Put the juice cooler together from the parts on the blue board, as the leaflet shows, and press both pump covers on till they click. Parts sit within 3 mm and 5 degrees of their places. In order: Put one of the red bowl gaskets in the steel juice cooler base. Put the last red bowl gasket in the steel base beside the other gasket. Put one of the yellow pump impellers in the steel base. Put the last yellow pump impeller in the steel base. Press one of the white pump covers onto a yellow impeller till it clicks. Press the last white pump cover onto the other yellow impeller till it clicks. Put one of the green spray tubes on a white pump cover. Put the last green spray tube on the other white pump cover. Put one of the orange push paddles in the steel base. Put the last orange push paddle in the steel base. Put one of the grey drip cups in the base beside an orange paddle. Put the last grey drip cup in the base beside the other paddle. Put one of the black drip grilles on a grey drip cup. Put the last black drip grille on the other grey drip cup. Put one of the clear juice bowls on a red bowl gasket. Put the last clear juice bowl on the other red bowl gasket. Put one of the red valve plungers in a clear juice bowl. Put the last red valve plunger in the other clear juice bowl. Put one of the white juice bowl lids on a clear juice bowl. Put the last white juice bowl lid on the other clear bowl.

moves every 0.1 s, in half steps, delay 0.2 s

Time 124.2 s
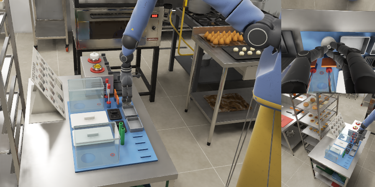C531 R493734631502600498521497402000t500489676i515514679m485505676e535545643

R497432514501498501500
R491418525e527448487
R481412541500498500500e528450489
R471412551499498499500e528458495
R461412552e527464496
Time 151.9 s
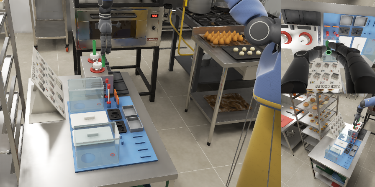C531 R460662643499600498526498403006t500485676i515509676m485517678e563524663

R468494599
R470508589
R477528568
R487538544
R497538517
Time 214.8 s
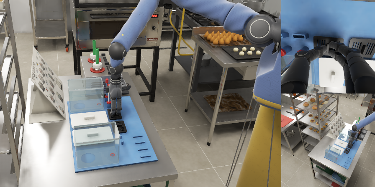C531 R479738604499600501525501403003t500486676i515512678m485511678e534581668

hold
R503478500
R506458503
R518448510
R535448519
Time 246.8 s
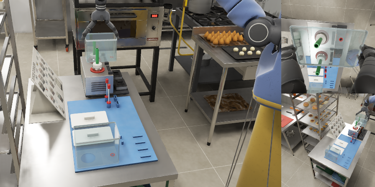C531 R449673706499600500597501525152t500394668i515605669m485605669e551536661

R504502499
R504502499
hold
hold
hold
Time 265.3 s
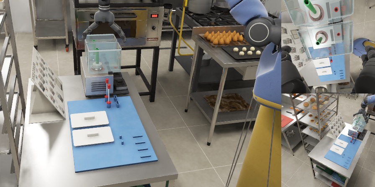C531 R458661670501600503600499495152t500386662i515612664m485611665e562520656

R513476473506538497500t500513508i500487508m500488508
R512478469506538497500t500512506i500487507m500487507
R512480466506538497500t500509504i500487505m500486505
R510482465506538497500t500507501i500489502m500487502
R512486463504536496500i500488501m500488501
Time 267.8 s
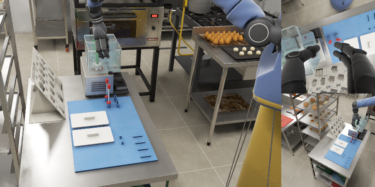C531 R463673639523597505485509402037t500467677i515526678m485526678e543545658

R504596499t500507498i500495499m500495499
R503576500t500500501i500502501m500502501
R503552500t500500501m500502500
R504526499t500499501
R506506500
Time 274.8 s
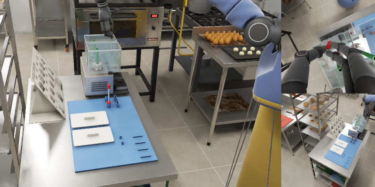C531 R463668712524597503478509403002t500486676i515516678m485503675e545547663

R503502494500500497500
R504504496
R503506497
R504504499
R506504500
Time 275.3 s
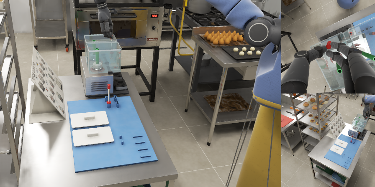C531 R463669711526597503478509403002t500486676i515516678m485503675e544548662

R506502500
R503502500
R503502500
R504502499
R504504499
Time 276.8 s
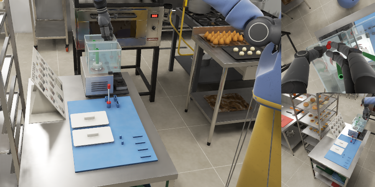C531 R463676711526597503478509403002t500486676i515516678m485503675e543552664

R504504499
R504502499
hold
hold
hold
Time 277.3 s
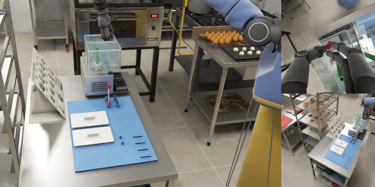C531 R463678711526597503478509403002t500485676i515516678m485503675e543553664

hold
R504496499
R506496497
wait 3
Rt500503499i500494498
Rt500501500i500499500
Rt500498500i500501500m500502500
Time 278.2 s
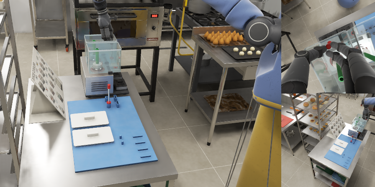C531 R463678711526597503478509403002t500485676i515516678m485503675e543552665

Rt500497500i500503500m500503500
Rt500496499i500503499m500504500
hold
Rt500499500i500500499m500508501
Ri500499500m500509502
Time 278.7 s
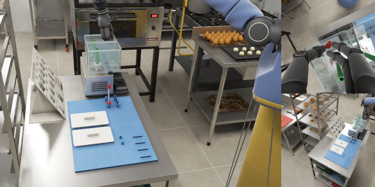C531 R463678711526597503478509403010t500481676i515519678m485507675e543552665

R503486500m500508502
R503466500m500505502
R504448496m500503501
R506442494
R506444477t500499500m500502500
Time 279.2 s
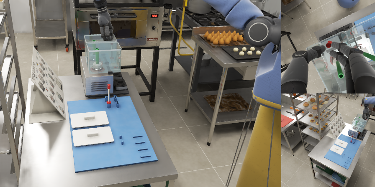C531 R463672711525597503478509403014t500481676i515518678m485516678e544549663

R505448448
R508456419t500498500i500502500m500503500
R509460401500500500500
R509470393t500497500i500503500m500503500
R509478390e497480475
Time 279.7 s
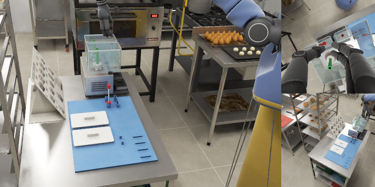C531 R463660695525597504479510403018t500479676i515520678m485519678e549537659

R509490390t500497500i500503500m500503500
R511502388500498500500
R511514391t500498500i500503500m500503500
R511524394
R511536397497500500500t500498500i500502500m500502500
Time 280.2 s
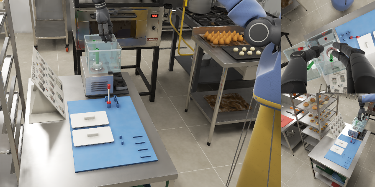C531 R465659665525597506480511403026t500475676i515523678m485523678e551531656

R511548400
R511558408
R509566415499500501500
R509574421
R509578427499498501500
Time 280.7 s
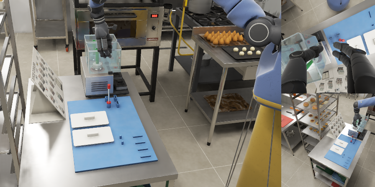C531 R466673639525597506480511403029t500473676i515525678m485525678e546539657

R506582438
R506586452
R507576470
R506556489
R504530499
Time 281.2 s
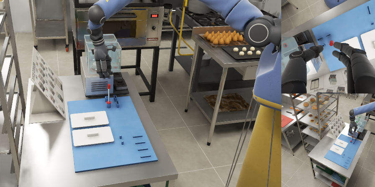C531 R467696624525597506481511402029t500473676i515525678m485525678e536555657

hold
R504498499
hold
hold
hold
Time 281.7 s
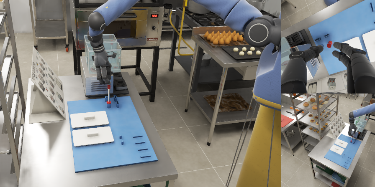C531 R467700623524597505481510402029t500473676i515525678m485525678e535558657

R503496503
R503496503
R503496503
hold
hold
hold
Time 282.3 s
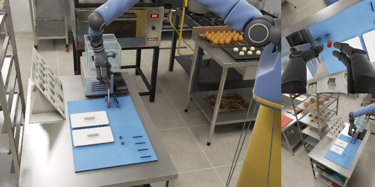C531 R467700624524597505481510402029t500473676i515525678m485525678e535558657

R503512500
R503528500t500503499i500497499m500498499
R503534500t500503500i500497500m500497500
R503526500500500503500t500502500i500499500m500499500
R504512501t500504499i500497499m500496499
R504500501t500500501i500500501m500500501
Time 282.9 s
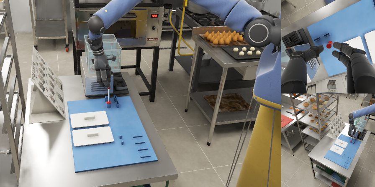C531 R466707623524597505481510402025t500476676i515523678m485523678e534563657

Rt500503500i500497500m500498500
Rt500501501i500499501m500499501
R503498500t500504500i500495500m500495500
Rt500504500i500495500
Rt500505500i500495500m500495500
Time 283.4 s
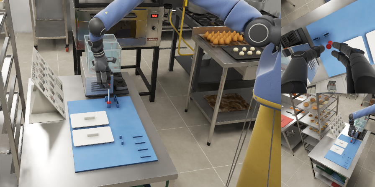C531 R467708624523597505481510402020t500479676i515521678m485521678e534563658

Rt500505500i500495500m500495500
Rt500502500i500499500m500495500
Rt500499500m500495500
Ri500500499m500495500
Rm500495500
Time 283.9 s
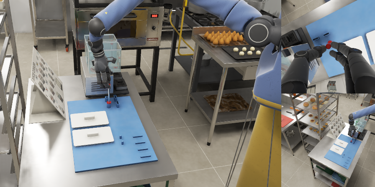C531 R467708623523597505481510402010t500483677i515517679m485514678e534563658

Rt500501500i500499500m500499500
Rt500505498i500496499m500498499
Rt500509497i500493498m500496498
Rt500510496i500491497m500495497
Rt500508497
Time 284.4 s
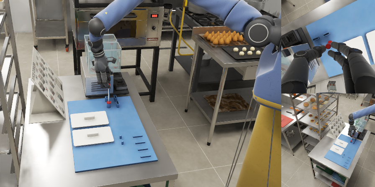C531 R466708623523597505481510402006t500484676i515517678m485509678e534563658

R506496500i500490497m500497499
hold
hold
hold
R503474500e496494487
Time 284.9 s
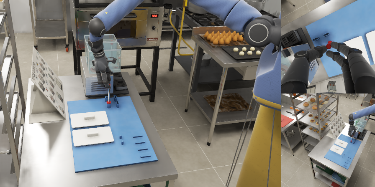C531 R467708623523597505481510402002t500486676i515517678m485503675e534563658

R503452500
R504434501
R504424504
R501410513
R503400520i500489496
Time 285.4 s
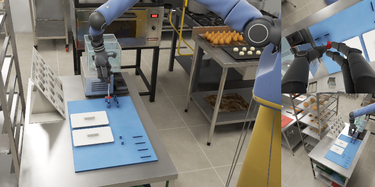C531 R467696624523597505481510402001t500486676i515517679m485503675e538554657

R504396530
R504396535
R504398544
R502400548
R504402552
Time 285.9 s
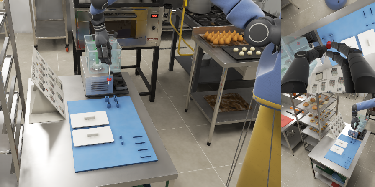C531 R467669632522597505481509402001t500486676i515517679m485503675e548537657

R504404552500502497500
R504404555
R504406555501500499500e512454455
R505408559e510442434
R505410562e506450435
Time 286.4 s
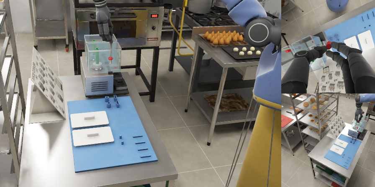C531 R467644646523597504480509402001t500486676i515517679m485503675e556523652

R504426575501502499500
R504450589t500506498i500488495
R502484599
R504512595
R507532567
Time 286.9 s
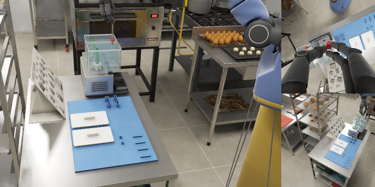C531 R468628668524597504479510403001t500486676i515516678m485503675e559514644

R510546535503502500500
R511562511
R514574503
R513582502
R513584504
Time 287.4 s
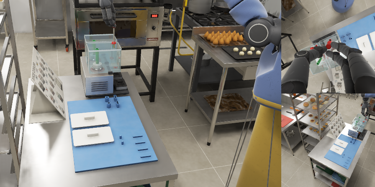C531 R469643678525597505478510403002t500486676i515516678m485503675e558522654

R513582504
R513576502
R511560500
R508540500
R506518500
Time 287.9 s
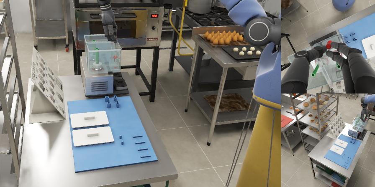C531 R471665679525597505478511403002t500486676i515516678m485503675e556532663

hold
hold
hold
R501500499499500499500
R500504500497500497500
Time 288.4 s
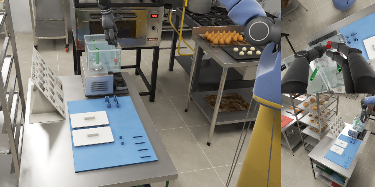C531 R472667679524597505478511403002t500486676i515516678m485503675e556534664

R500506500
R503508500
R506508500
R506506500
R504504501
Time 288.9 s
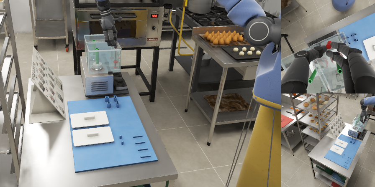C531 R471670679526597504479510403002t500486676i515516678m485503675e554536664

R503502500
R503502500
R503502500
R504504501
R504506501
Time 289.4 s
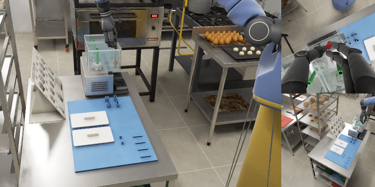C531 R471672679526597504479510403002t500486676i515516678m485503675e553537665

R503506500
R503506500
R504506499
R504508499
R503508500
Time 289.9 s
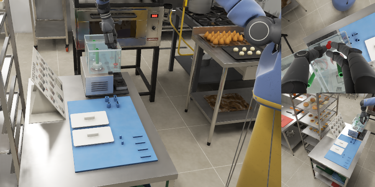C531 R471674679526597504479510403002t500486676i515516678m485503675e553538665

R503506500
R503506500
R504506499
R504508499
R503506500
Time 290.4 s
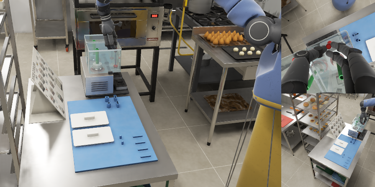C531 R471677679526597504479510403002t500486676i515516678m485503675e552540666

R503502500
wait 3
R503496500
hold
hold
Rt500505499i500489496
Rt500502499i500495498
Rt500499500i500501500
